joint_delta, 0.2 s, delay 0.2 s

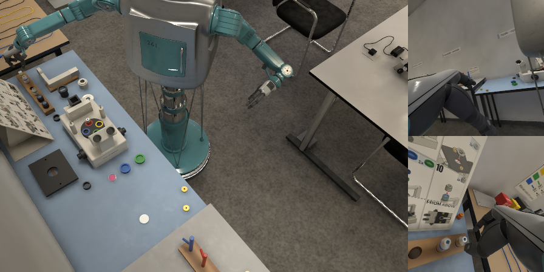R joints -30 43 43 72 27 -50 45, 159 -764 111, 0 0 -100, 21 -98 0, 20, tips 15 23 125, 15 72 126, 6 43 74. L joints -46 4 59 82 124 -94 -88, 45 400 150, 46 -58 -67, -83 -1 -55, 96, tips 15 12 123, 21 -106 124, 4 -106 125. Torso joints 421. Base. Camera 1150 403 1471, -54 -10 -84, -27 96 6

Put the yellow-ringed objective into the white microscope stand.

R565502449391491571478506t501496500i500504500m500500500 B500500500
